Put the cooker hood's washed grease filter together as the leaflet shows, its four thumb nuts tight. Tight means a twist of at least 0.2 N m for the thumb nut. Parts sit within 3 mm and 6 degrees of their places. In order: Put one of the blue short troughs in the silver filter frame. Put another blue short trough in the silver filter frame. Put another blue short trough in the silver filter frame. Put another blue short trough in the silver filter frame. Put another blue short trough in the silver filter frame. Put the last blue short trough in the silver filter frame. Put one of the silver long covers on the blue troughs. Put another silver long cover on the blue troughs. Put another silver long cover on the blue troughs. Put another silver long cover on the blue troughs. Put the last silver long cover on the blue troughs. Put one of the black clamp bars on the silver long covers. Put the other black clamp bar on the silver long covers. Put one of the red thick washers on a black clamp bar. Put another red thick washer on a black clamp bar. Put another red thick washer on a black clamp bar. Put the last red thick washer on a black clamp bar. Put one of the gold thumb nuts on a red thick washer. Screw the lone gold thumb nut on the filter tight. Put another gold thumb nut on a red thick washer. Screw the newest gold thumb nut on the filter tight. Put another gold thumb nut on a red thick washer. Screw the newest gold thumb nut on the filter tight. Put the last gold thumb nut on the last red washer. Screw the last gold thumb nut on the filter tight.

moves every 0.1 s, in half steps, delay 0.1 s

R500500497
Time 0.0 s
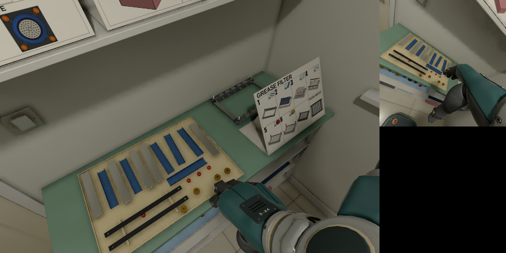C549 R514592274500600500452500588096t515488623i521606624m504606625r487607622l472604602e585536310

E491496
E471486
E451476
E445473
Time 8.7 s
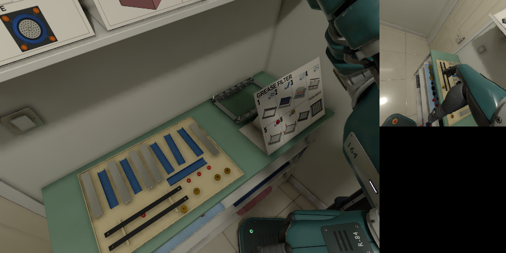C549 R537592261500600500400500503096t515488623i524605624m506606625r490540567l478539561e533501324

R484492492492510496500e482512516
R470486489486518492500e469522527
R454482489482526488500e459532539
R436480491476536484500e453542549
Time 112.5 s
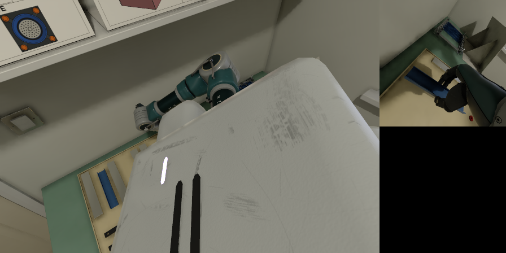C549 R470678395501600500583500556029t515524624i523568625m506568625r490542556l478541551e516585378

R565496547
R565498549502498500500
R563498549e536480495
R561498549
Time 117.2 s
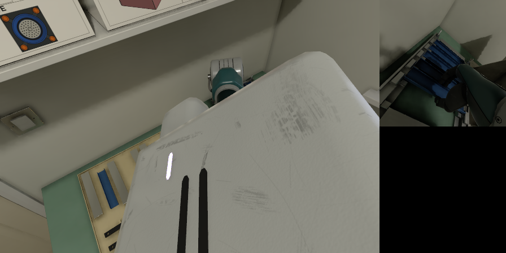C549 R550688458500600500582500558029t515524624i523568625m506568626r490543556l478541551e521587377

R498496492
R498498492
R496498490
R496498490
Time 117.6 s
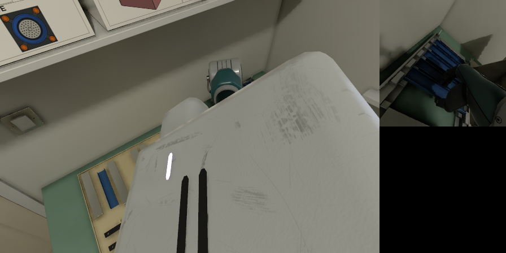C549 R551689458500600500582500558029t515524624i523568625m506568626r490543556l478541551e520588378

hold
R496498492
hold
R498496492
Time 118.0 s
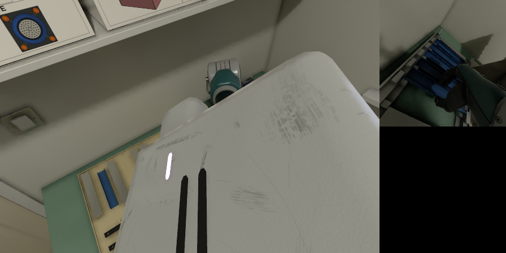C549 R550689458500600500582500558029t515524624i523568625m506568625r490543556l478541551e519589378

R498494492
hold
hold
hold
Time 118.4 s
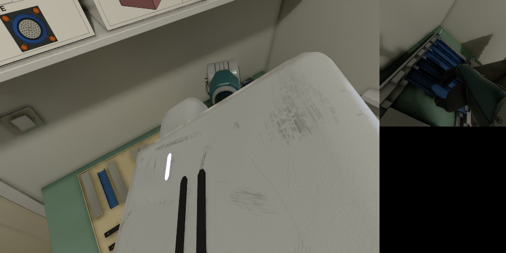C549 R550689458500600500582500558029t515524624i523568625m506568625r490543556l478541551e519589378

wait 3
R496494492
hold
hold
R498494492
hold
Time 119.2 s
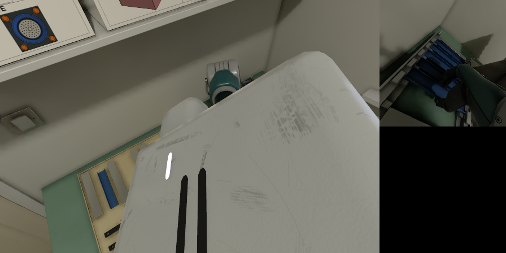C549 R550689458500600500582500558029t515524624i523568625m506568625r490543556l478541551e519589378

hold
hold
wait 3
R498498492
hold
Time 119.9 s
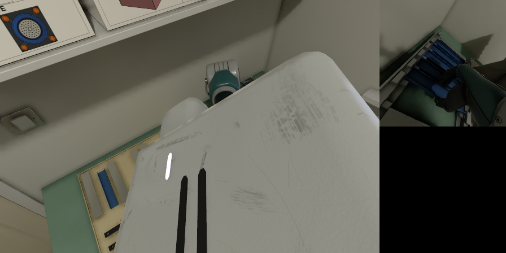C549 R550689458500600500582500558029t515524624i523568625m506568625r490543556l478541551e519589378

R496494492
hold
R498494492
hold
